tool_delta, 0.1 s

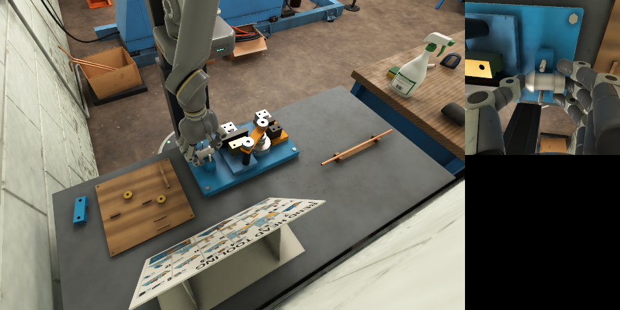R -75 625 474, 8 100 4, -88 9 -47, 54, tips 0 -36 176, 30 30 178, 0 40 179, -30 30 177. Base. Camera 729, 2 81 59, 100 -2 0

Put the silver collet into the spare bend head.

R500498500499501500485t500507499i500500500m500487498r500500500 B500500500
